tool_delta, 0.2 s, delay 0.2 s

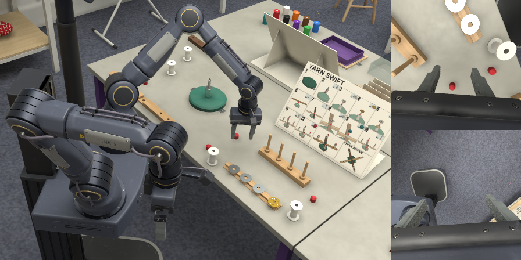R -13 846 666, 0 100 0, -8 0 -100, 110. L 255 1149 1291, 0 100 1, -100 0 -4, 57. Base. Camera 1260, 5 66 75, 100 -7 0

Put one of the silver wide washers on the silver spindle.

R500500500500500500500 L601470516501501470500 B500500500
